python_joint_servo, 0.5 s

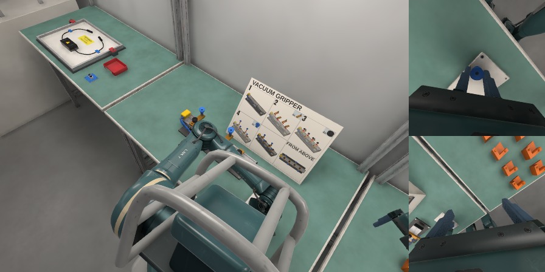R joints 118 71 -94 109 -74 108 -107, 386 -350 276, 0 0 -100, -55 -83 0, 110. L joints 83 10 -101 108 -100 81 -58, 329 -30 31, 0 0 -100, -39 92 0, 29. Torso joints 416. Base. Camera -25 -32 923, 48 37 -80, 61 -79 0
right.servo_j([2.055, 1.244, -1.638, 1.897, -1.293, 1.886, -1.864])
right.gripper.move(0.110)
left.servo_j([1.447, 0.175, -1.756, 1.880, -1.752, 1.418, -1.007])
left.gripper.move(0.029)
torso.move(0.416)
base.move(0.000, 0.000, 0.000)

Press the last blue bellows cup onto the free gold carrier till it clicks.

left.servo_j([1.477, 0.193, -1.722, 1.901, -1.710, 1.443, -1.005])
left.gripper.move(0.000)
